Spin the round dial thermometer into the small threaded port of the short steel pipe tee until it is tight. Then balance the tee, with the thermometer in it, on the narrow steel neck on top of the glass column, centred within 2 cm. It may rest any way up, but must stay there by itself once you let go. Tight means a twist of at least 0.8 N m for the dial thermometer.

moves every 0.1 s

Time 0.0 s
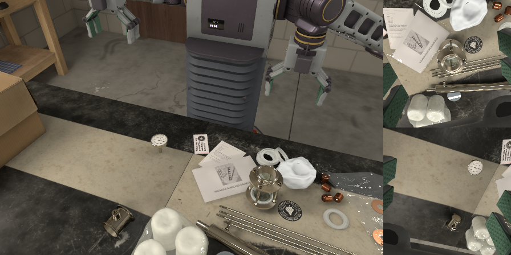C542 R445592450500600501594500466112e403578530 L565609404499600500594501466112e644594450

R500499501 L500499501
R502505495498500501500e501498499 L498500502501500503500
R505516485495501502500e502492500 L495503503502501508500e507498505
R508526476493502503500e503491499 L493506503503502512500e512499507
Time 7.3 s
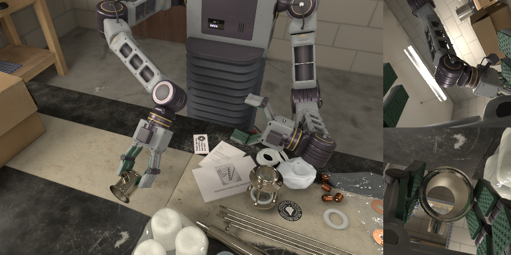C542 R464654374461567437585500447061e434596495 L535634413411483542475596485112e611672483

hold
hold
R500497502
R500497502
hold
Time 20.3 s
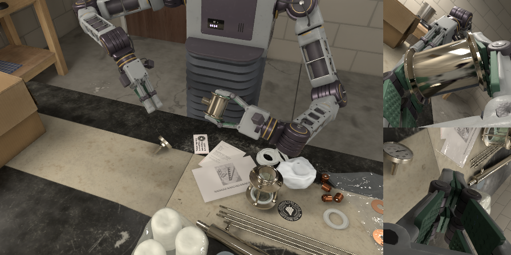C542 R470645438551572452536432436000e395613555 L519629419411482542537417542064e629661474

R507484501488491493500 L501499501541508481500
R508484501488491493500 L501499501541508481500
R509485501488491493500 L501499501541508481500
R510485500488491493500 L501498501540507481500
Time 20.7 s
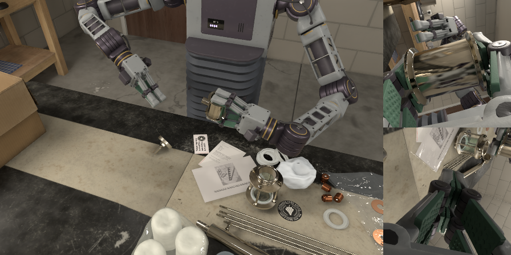C542 R473638438564557448536419454000e395614559 L519629420411481542512402482064e635656472

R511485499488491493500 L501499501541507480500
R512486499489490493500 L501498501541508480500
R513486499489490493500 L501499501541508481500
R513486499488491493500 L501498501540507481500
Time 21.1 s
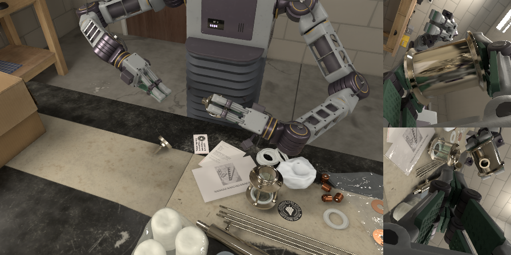C542 R478632437577539450531408476000e396619559 L519629419410482541478438425064e640649469

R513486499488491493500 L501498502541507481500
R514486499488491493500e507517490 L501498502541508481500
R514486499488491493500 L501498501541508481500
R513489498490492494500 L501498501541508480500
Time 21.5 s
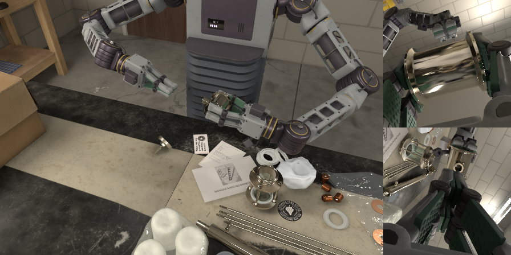C542 R484627436587523456523403496000e399626556 L519629420410483540459501409064e644642466

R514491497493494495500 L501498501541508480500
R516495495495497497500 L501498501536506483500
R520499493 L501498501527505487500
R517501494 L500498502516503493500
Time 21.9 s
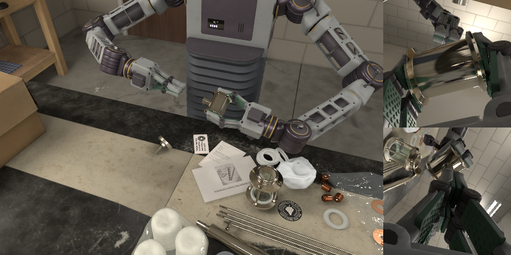C542 R490626434589517458520402503000e402632551 L519629420410484540457548424064e647636463

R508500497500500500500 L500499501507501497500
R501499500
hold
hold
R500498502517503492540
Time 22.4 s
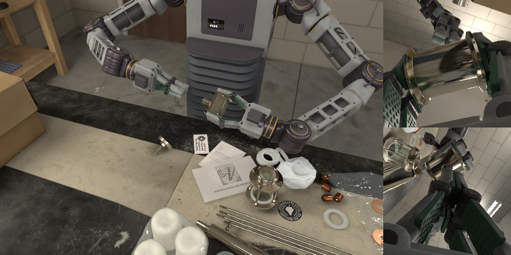C542 R492626433589517458520402503000e403632549 L519629420410484540458554427064e647636463

R500498501534506484540
R500498501541508481540e494485498
R500499501541508481540
R500498502541508481540
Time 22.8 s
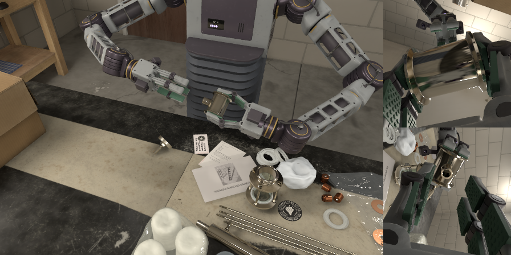C542 R492626433589517458497410457040e401627549 L519629420410484540458554427064e647636463

R500499502541508481540
R500499501541508481540e496486497
R500499501541508481528
R500498501541508480500
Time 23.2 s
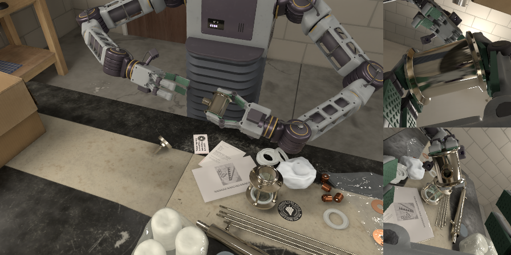C542 R492626433589517458467463413112e399621548 L519629420410484540458554427064e647636463

R500498501537507482500
R500498501528505487500
R498501500518506492500
R492507499510509496500
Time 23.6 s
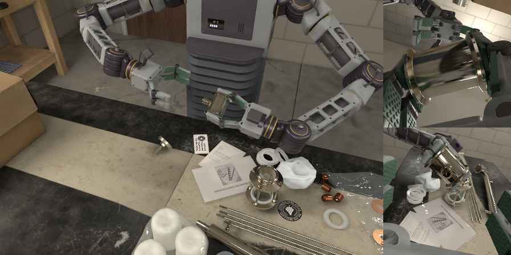C542 R492626433589517458456508410112e398617549 L519629420410484540458554427064e647636463

R486512497505513499500
R482516495504516500500
R480518494504518500500
R480518494504519500500
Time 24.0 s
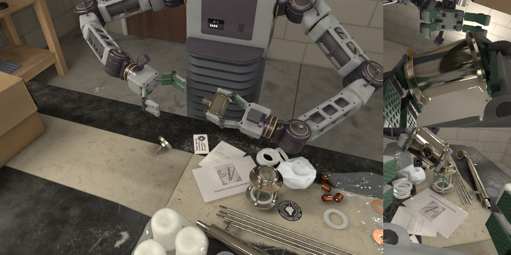C542 R485633430578520440437518424112e395615555 L519629420410484540458554427064e647636463

R482516495504517501500
R487511497503512501500
R491508498502509500500
R492507498502508500500
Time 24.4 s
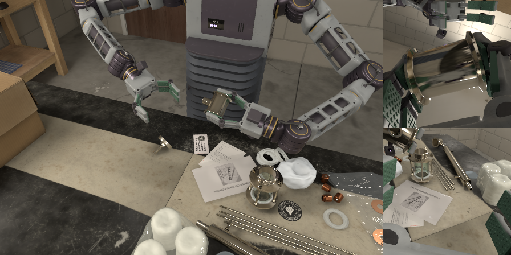C542 R478640428564523427423521439112e394609558 L519629420410484540458554427064e647636463

R492506498502508500500
R493505498502507500500
R494505499502506500500
R495505499501506500500
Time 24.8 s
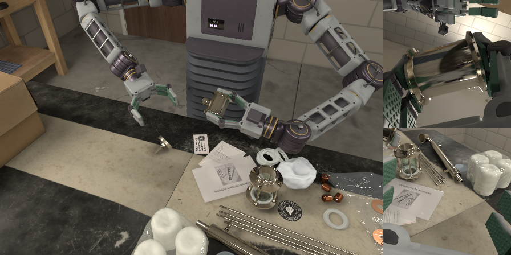C542 R475643427556525421417523448112e393600556 L519629420410484540458554427064e647636463

R494505499501506501500
R494505499502506501500e502479490
R494504499502506500500e502483491
R494507500502508500500e503485490 Le496504500
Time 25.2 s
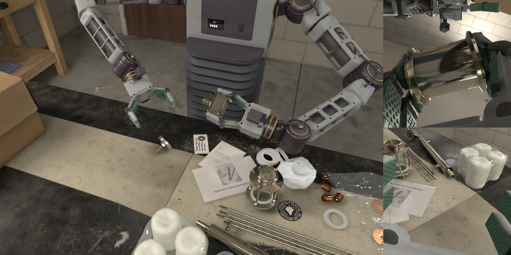C542 R473645426550527418414523455112e394592553 L519629420410484540458554427064e647636463

R491510499503513500500e504485487
R489516499505517500500e505489484
R489517499505518500500e505496483
R492517501505518501500e503504485
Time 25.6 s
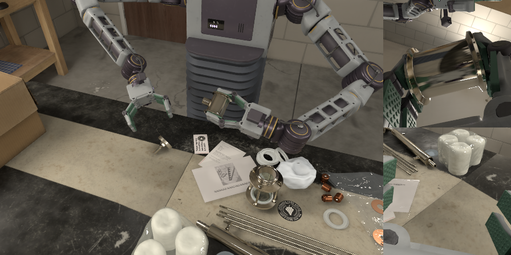C542 R468652425530532410406525478112e395587548 L519629420410484540458554427064e647637463

R495516503505519501500e504512483
R498517506504519501500
R501517507504519503500
R504516508504519504500
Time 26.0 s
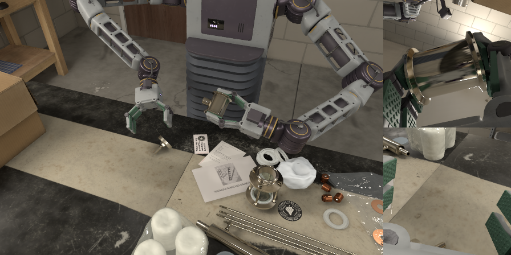C542 R466660427503539408403523506112e397591540 L519629420410484540458554427064e647637463

R508515509504519504500
R510515511504519504500
R513514513504519503500
R516514514503519503500
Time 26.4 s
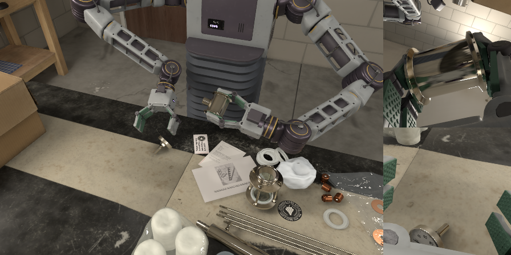C542 R469666431479543412406517530112e405595524 L519629420410484540458554427064e647637463

R518513515503519504500e532518456
R520514517504519504500e535521458
R521513517504519504500e536522462
R520514517503519504500e540521464
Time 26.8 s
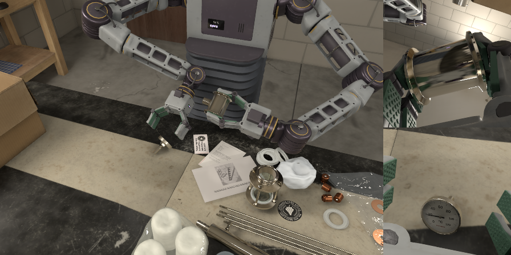C542 R477673439451547426419508558112e418603508 L519629420410484540458554427064e647637463

R520513516503519504500e540523469
R519513516503517503500e536526477
R515510513503514502500e528523485
R510506509502510501500e521515490
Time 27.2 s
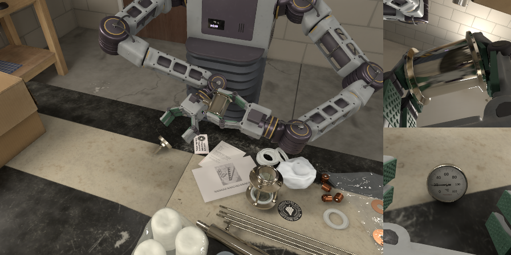C542 R485679445433547443436501576112e433613498 L519629420410484540458554427064e647637463

R505503505e510508496
R501499502
hold
hold
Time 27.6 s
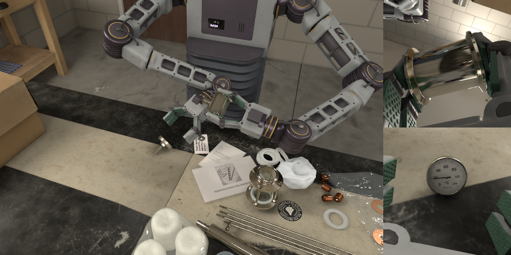C542 R486680446430547446439500579112e435614497 L519629420410484540458554427064e647636463

R493503496498498502466
R486507491497497504464
R485508489497498503500
R487506491
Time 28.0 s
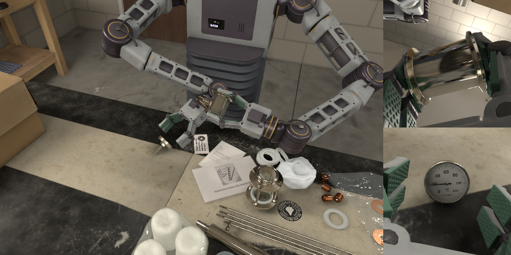C542 R482683442430543443437500577082e434614497 L519629420410484540458554427064e647636463

R488505492
R490504493500499500500
R494502496
hold
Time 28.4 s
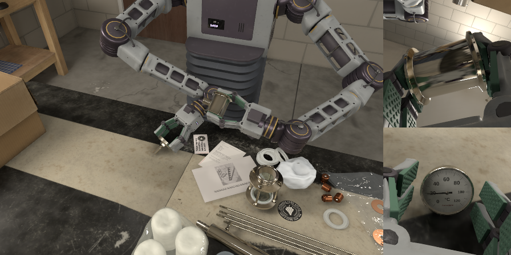C542 R478685439430542442436500577076e433614498 L519629420410484540458554427064e647636463

hold
R500498501500500500460
R499498501500500500460
R499499501499500500460
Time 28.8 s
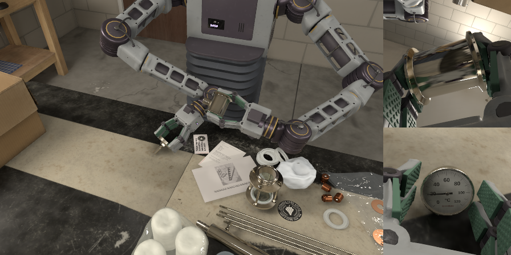C542 R478685439430542442436500577063e432614498 L519629420410484540458554427064e647636463

R499499501499500500460
R500499502500500500490
R500499501500500500490
R500497501500500500490
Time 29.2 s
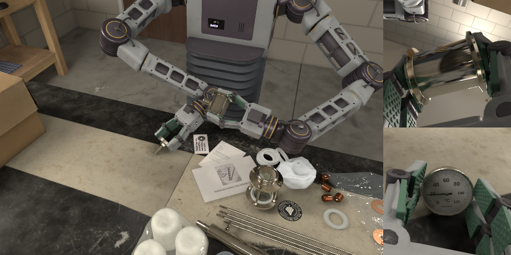C542 R478685439430542442436500577059e432614498 L519629420410484540458554427064e647636463

R499486501
R498474500
R498472500
R498476500
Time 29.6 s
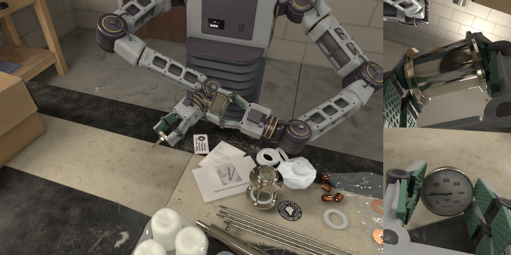C542 R477676439431542442436500577059e430610499 L519629420410484540458554427064e647636463

R499485500
hold
hold
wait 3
R499498502
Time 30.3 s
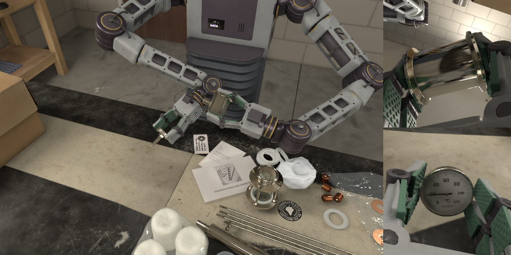C542 R477674438430542442436500577059e429608499 L519629420410484540458554427064e647636463

hold
hold
R499499501
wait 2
R500493499499495498500
R500488496498489497500
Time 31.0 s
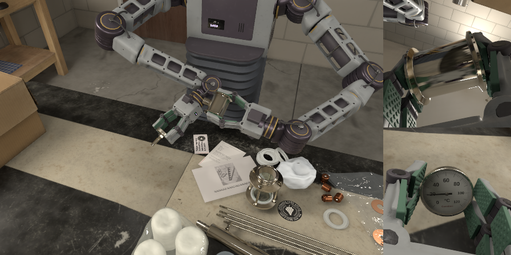C542 R477673438432542440434501575059e428607500 L519629420410484540458554427064e647636463

R499484495498484496500
R500483494498483495500e475475518
R500482493498482494500
R501482493498482494500
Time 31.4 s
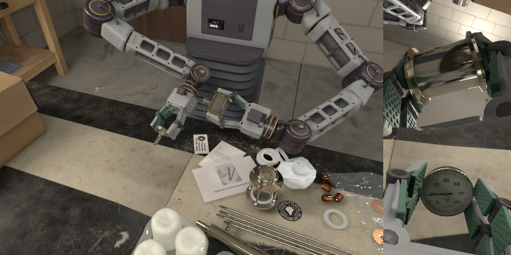C542 R477667435452545425418508557059e418598507 L519629420410484540458554427064e647637463

R501481494497481494500
R501481494497481495500
R500482495497481495500
R500481495497481494500
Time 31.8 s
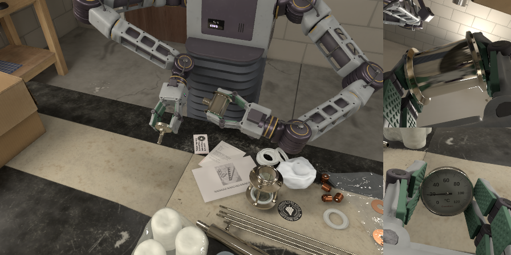C542 R478660432475545414408516535059e408591520 L519629420410484540458554427064e647637463

R501481496497482494500
R502482497498482495500
R502482497498481495500e485492533
R501481498497481494500e487494533
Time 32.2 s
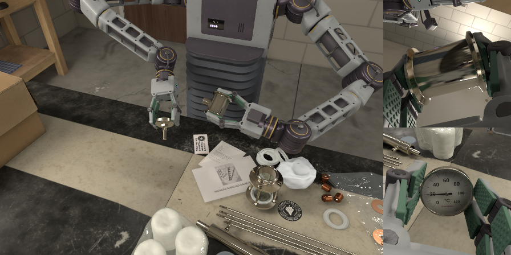C542 R479653430506542410403525506059e400587535 L519629420410484540458554427064e647637463

R502481500498482493500
R502481501499482492500
R502481501500483492500
R502481502500483491500
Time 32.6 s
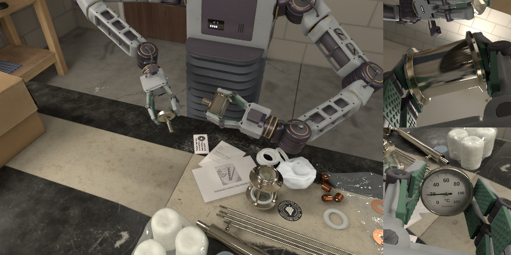C542 R479646430530539413408534483059e396586547 L519629420410484540458554427064e647637463

R504481504500483491500
R504480505500483491500
R504480506501483491500
R504480507501483491500
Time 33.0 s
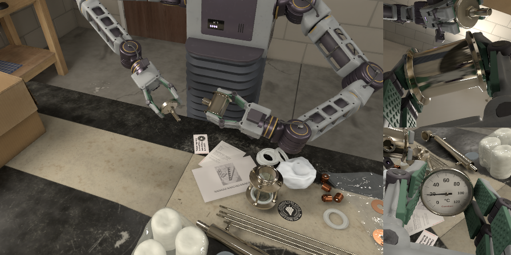C542 R482638432559533426422548459059e394585553 L519629420410484540458554427064e647637463

R504480507501483491500
R505481507500483491500
R505481507500483491500
R505481506501483491500
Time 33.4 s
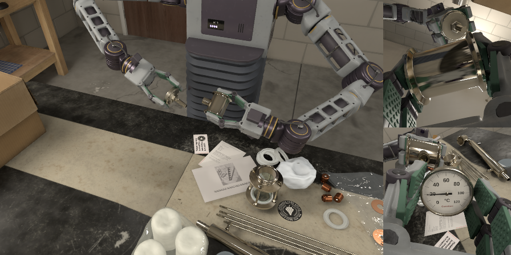C542 R484630434579524444442557442059e394586553 L519629420410484540458554427064e647637463

R508484504501486492500
R512488501500489493500
R517495497500494496500
R519499494
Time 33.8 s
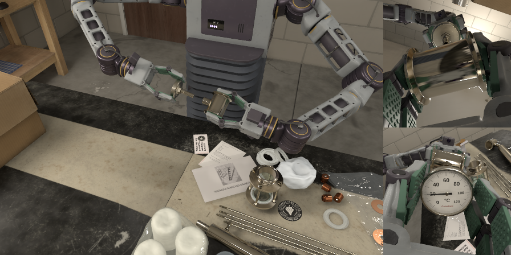C542 R487626435589517458457562434059e396587547 L519629420410484540458554427064e647637463

R513500495
R505499499
hold
hold
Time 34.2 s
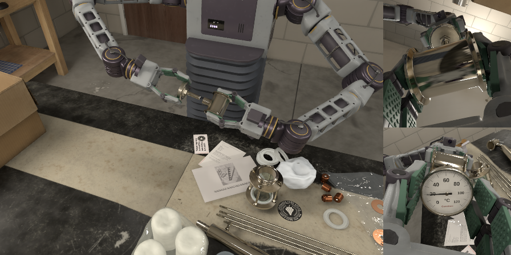C542 R492626433589517458458563435059e396588544 L519629420410484540458554427064e647637463

R502499499499500499500
R506500496
R507500496499500499500
R505499498
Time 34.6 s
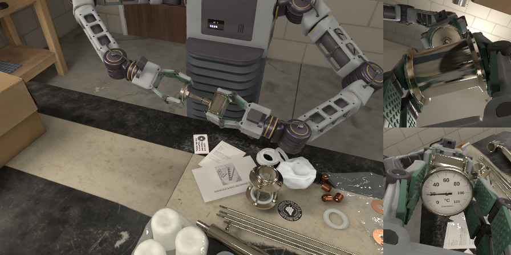C542 R493626431590516458458562434059e397589542 L519629420410484540458554427064e647637463

R504499500
R504499500
hold
R503499501
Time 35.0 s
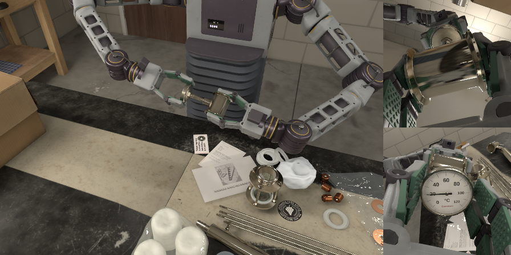C542 R494627431589515458458562434059e397589541 L519629419410484540458554427064e647637463

hold
R502498501500500500500
R502498501
R501498502
R500498503
hold
R501498503
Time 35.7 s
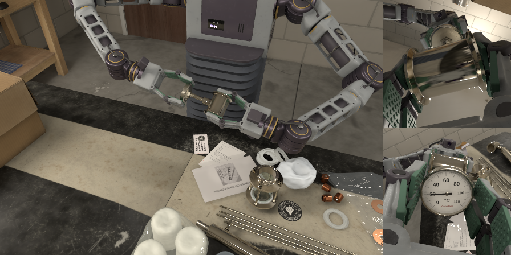C542 R494627431589515458458563434059e397589542 L519629420410484540458554427064e647637463

R501498502
R501498501
R502499500
R502499500
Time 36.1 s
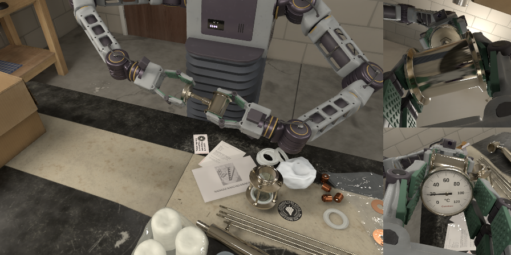C542 R495627431589515458458562434059e397589541 L519629420410484540458554427064e647637463

hold
R501498501
hold
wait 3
R508500497
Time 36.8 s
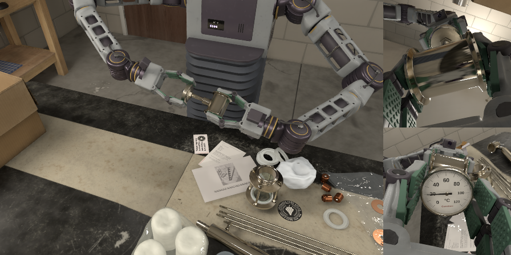C542 R495627431589515458458562434059e397590541 L519629420410484540458554427064e647637463

R515501494e507500482
R517501494
R513500495 L501498501
R509500497
